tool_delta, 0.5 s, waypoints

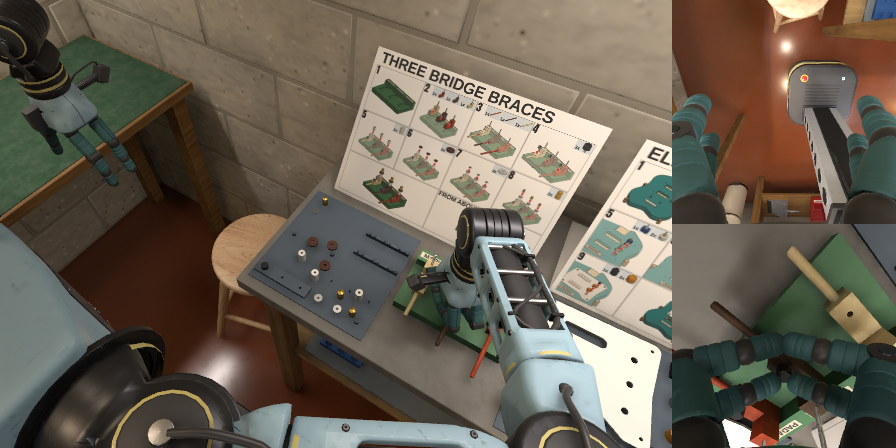R 208 664 309, -1 100 -1, -20 0 98, 0, tips 19 -6 107, 19 6 107, -19 10 109, -19 -10 109. L -392 506 500, 0 100 0, 86 0 -52, 112, tips 19 66 131, 19 -66 131, -19 -66 131, -19 66 131. Base. Camera 1553, 2 81 59, 100 -2 0

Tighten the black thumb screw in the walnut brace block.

R496488501500499424509t500494502i500506501m500503500r500497500 L500500500 B500500500
